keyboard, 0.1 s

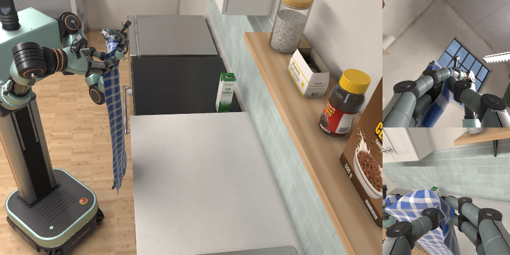R -184 628 937, 71 34 62, 59 19 -79, 0, tips 0 -8 146, 12 6 148, -12 5 147. L -202 663 1113, 8 -50 -86, -83 -51 22, 0, tips 0 7 146, 12 -3 148, -12 -4 146. Camera 2194, 6 68 73, 100 -9 0

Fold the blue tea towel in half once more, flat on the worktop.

-
